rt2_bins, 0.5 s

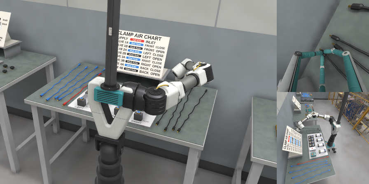R 890 -231 858, 73 -6 -68, -68 6 -73, 7, tips 0 -7 196, 11 4 198, -10 3 198. Base. Camera -998 -439 1803, 84 25 -48, 31 -95 5

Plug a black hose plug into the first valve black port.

0 122 128 146 128 128 128 255 128 127 129 128 129 129 128 129 128 128 128 128
